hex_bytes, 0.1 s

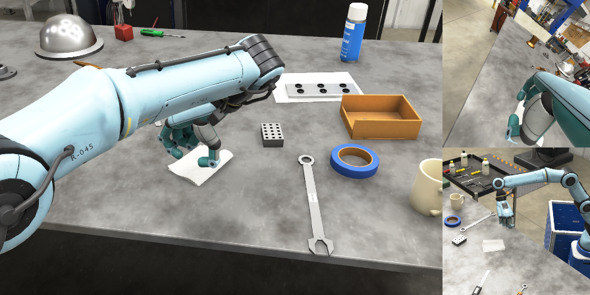R -62 503 662, 0 100 0, -89 0 46, 22, tips 20 28 128, 20 83 129, 8 52 88, -11 48 78, -25 46 71. Camera 1500, 0 58 82, 100 0 0

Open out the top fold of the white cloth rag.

75C8C588D8057F67C2CC9800800800800800800800800800800800800800800800
